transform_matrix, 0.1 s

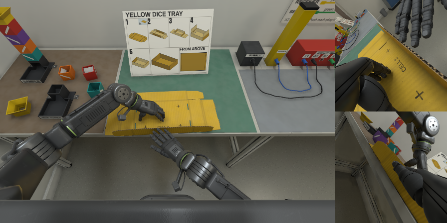R 327 10 810, 27 21 -94, 70 62 34, 23, tips 47 87 63, 22 121 81, 4 125 91, -14 123 80, -34 103 72. L 469 71 814, 1 -2 -100, -2 100 -2, 81, tips 12 10 103, 18 -89 104, 3 -90 105, -11 -90 102, -24 -88 86. Base. Head 0 57. Camera 119 0 1426, 54 0 -84, 0 -100 0
right matrix: -0.658 0.703 0.270 0.327 0.753 0.622 0.215 0.010 -0.017 0.344 -0.939 0.810; gripper: 0.023; thumb: 0.047 0.087 0.063; index: 0.022 0.121 0.081; middle: 0.004 0.125 0.091; ring: -0.014 0.123 0.080; little: -0.034 0.103 0.072
left matrix: -1.000 -0.024 0.008 0.469 -0.024 1.000 -0.017 0.071 -0.008 -0.017 -1.000 0.814; gripper: 0.081; thumb: 0.012 0.010 0.103; index: 0.018 -0.089 0.104; middle: 0.003 -0.090 0.105; ring: -0.011 -0.090 0.102; little: -0.024 -0.088 0.086
base: 0.000 0.000 0.000
head: -0.001 1.001

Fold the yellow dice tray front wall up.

right matrix: -0.669 0.697 0.259 0.310 0.744 0.628 0.230 0.010 -0.002 0.346 -0.938 0.791; thumb: 0.047 0.087 0.062; index: 0.022 0.122 0.080; middle: 0.004 0.127 0.087; ring: -0.011 0.097 0.100
left matrix: -1.000 -0.017 -0.001 0.468 -0.017 1.000 0.007 0.072 0.001 0.007 -1.000 0.807; thumb: 0.013 0.011 0.103; middle: 0.005 -0.084 0.107
head: 0.000 1.001
